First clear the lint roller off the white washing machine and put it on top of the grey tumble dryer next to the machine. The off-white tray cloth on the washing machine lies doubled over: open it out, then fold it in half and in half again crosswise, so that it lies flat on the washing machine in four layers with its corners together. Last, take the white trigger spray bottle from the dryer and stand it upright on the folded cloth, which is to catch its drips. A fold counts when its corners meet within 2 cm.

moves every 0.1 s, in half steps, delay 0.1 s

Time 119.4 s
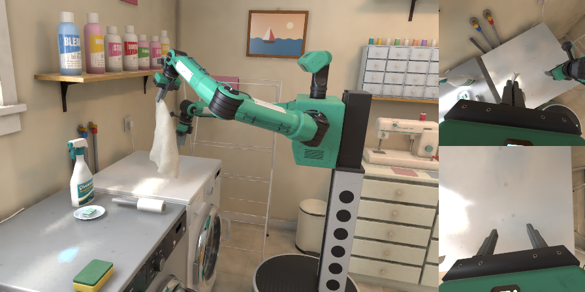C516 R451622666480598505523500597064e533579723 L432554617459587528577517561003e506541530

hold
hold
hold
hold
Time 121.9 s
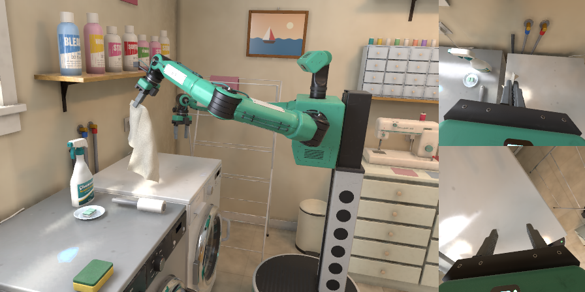C516 R449618699497599490572509568064e538578734 L408558598445583507527510596003e505541533

R499490566487532489500 L483514488506470501500
R499490566487534489500 L512528519502484498500e494502519
R497488567489534491500 L540542552500500496500
R498490555491528491500 L554546567499508494500
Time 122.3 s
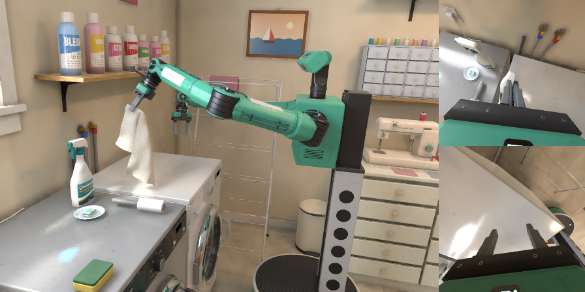C516 R447616714501598480588508547064e539576736 L407564599444583500511508599003e504542536

R501492542493520493500 L556544568499510494500
R500494522496512496500 L556544568499510494500
L556542566499510494500e490512521
R504498500 L556544566499510494500e490510523
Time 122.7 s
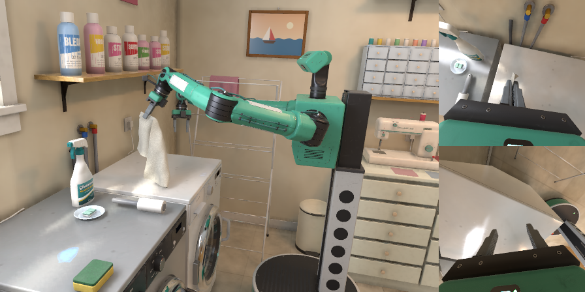C516 R447615722503597475594506534064e538574735 L418574614448585503518508598003e502545537

L558544568499508494500e489514527
L556546566499508492500e487520532
L553548563499510492500e487522532
L551550561499516494500e489522527
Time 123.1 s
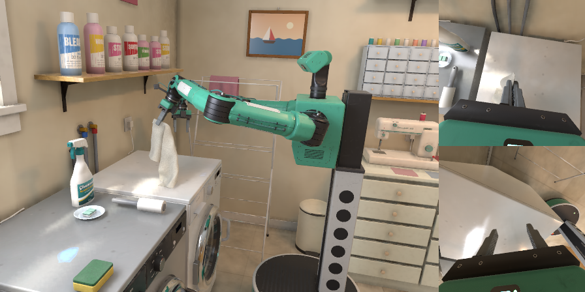C516 R447615722503597476594506534064e539574735 L430584628452588505525508597003e501547542

L551550557499524494500e490520523
L548550553497532492500
L548552551495534492500
L546554551495536492500
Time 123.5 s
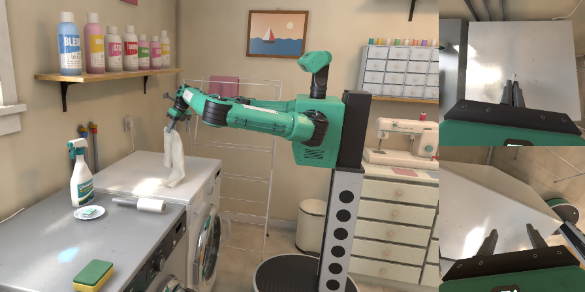C516 R447615722503597476594506534064e539574735 L441596641458590512544508590003e499552546

L546554551497536492500
L546554549497536492500
L545554547495536492500
L545554547495536492500e494526533
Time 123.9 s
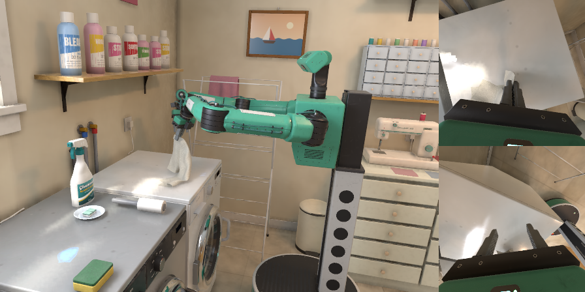C516 R447615722503597476594506534064e539574735 L451609652468593519567508574003e497559551

L545556547497536492500
L547554547497536494500
L545552545497534494500
L541550542497532494500
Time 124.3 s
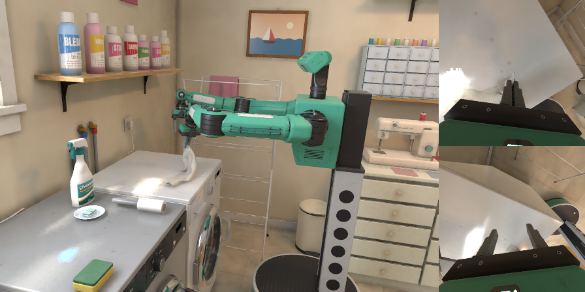C516 R447615722503597476594506534064e539574735 L461621663479595524585506553003e496565557

L536546538497530494500
L532538535498530496500
L530534531498528498500
L527532529498526498500e502520532
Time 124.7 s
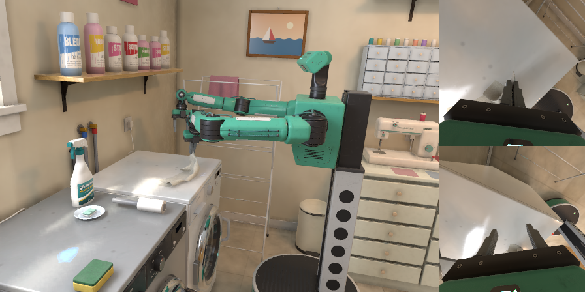C516 R447615722503597476594506534064e539574735 L468631671488596525595504532003e495572565

L527534529498526498500e502516534
L525534529498528498500
L525536529498528498500
L523532528498526498500
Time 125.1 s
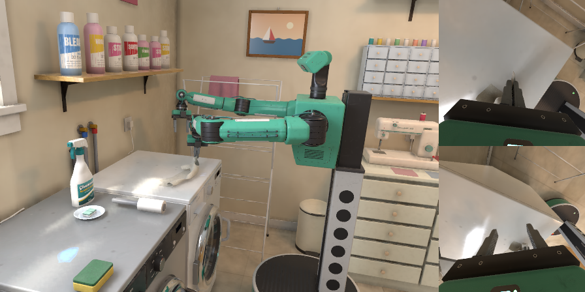C516 R447615722503597476594506534064e539574735 L473639678495597525599502512003e496575572

L527534527498526498500
L523528524498524498500
L522526522500520498500
L513512511500512498500
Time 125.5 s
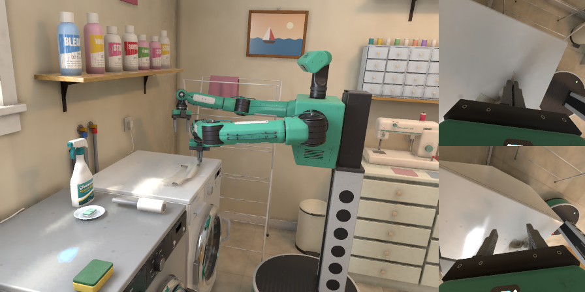C516 R447615722503597476594506534064e539574735 L478646684501597524600501493003e497581579

L504502502
hold
R504498498
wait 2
R504498496 L502498496
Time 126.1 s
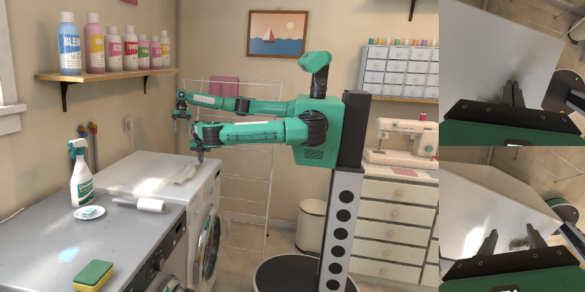C516 R447615722503597476594506534064e539574735 L479648685502597524599500490003e497582581

hold
L500498496
hold
hold
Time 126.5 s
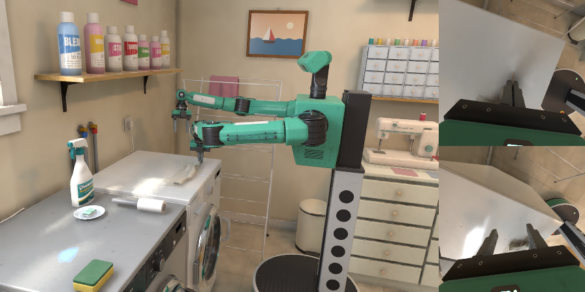C516 R447615722503597476594506534064e539574735 L479648685502597524599500490003e497582580

hold
L498496498500500500519
L494494501500500500540
L492494501500500500540
L492494501500500500534
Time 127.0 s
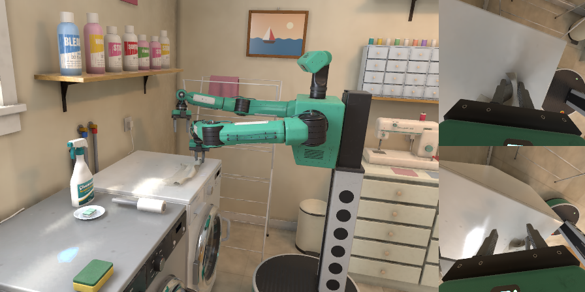C516 R447615722503597476594506534064e539574735 L478647685502597524599500490037e497582581

L492490501
L496486498
L497470492
L498452484e496474486
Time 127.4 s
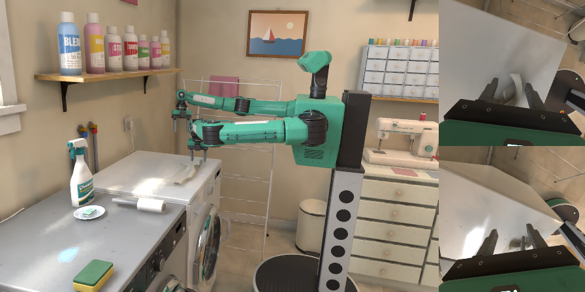C516 R447616722503597475594506534064e539574735 L476645685503597523599500490061e497581581

L493430471e493462477
L485422455500502502500e492460465
L472444431494510503500e495474452
R505498493 L460474410490516501500e496482448
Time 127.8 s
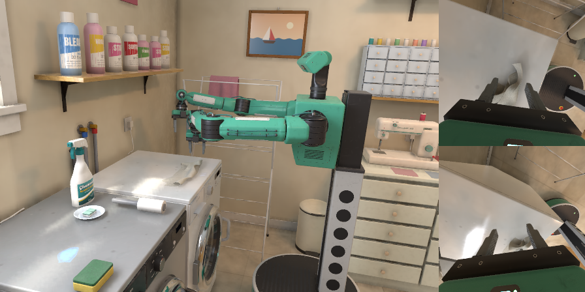C516 R447616722503597475594506534064e539575735 L473631677502597523599501488061e496573575

R515506476504508500500 L453496405488518501500
R528516459508520499500 L451502403488518503500
R538522442510528499500 L453502403488518503500
R549528430510532497500 L455504402488516503500e503494453
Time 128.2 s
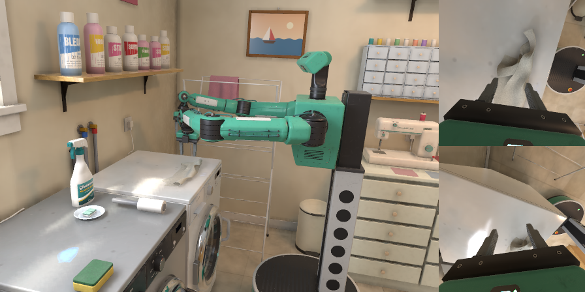C516 R450618716501598479597505525064e541578739 L462630657502599514597501474061e495571563

R550530426512534497500 L453506403488516503500
R550530424512536497497 L451506403488516503500
R552532422512536497500 L453508405488516503500
R552530424511536495500 L456504412488516503500
